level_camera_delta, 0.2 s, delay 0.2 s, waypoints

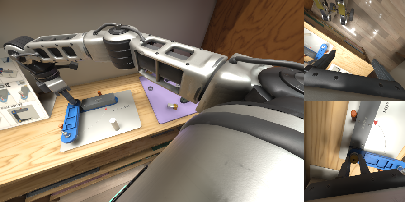R -355 346 302, 0 100 0, 75 0 -67, 25. L -404 82 -92, 0 100 0, -74 0 -67, 110. Base. Head -42 50. Camera 435, 0 77 64, 100 0 0

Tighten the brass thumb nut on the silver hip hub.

R500499500500504500475 L500500499 B500500500 E500500
